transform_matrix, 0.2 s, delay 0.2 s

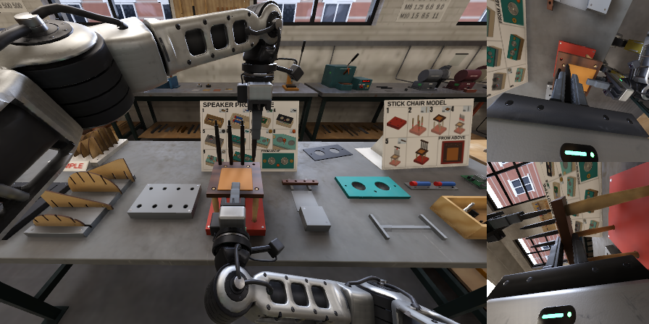R 421 19 993, 100 -1 1, 1 0 -100, 18. L 509 -32 1111, 0 0 -100, -100 0 0, 11. Base. Head 0 35. Camera 128 0 1286, 82 0 -57, 0 -100 0
right matrix: -0.011 0.006 1.000 0.421 -1.000 0.002 -0.011 0.019 -0.002 -1.000 0.006 0.993; gripper: 0.018
left matrix: -0.003 -1.000 -0.004 0.509 -1.000 0.003 0.001 -0.032 -0.001 0.004 -1.000 1.111; gripper: 0.011
base: 0.000 0.000 0.000
head: 0.000 0.610

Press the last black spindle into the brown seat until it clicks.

right matrix: -0.011 0.007 1.000 0.422 -1.000 0.001 -0.011 0.019 -0.001 -1.000 0.007 0.993; gripper: 0.000
left matrix: -0.004 -1.000 0.000 0.527 -1.000 0.004 0.000 -0.032 0.000 0.000 -1.000 1.100; gripper: 0.000
